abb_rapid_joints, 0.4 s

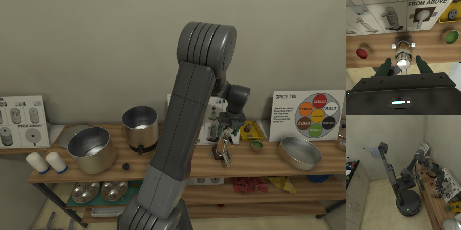R joints 45 41 83 0 56 -34, 376 -412 951, 0 0 -100, -20 -98 0, 70. Torso joints 480. Base. Camera -86 -23 1531, 74 -18 -65, -24 -97 0
MoveAbsJ [45.3,40.9,83.1,0.1,56.0,-34.0], vmax, fine, tool0;
g_MoveTo 70.1;
Set_torso [479.9];
Set_base [0.0,0.0,0.0];

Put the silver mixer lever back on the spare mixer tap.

MoveAbsJ [46.0,36.4,82.6,0.1,61.1,-34.7], vmax, fine, tool0;
g_MoveTo 110.0;
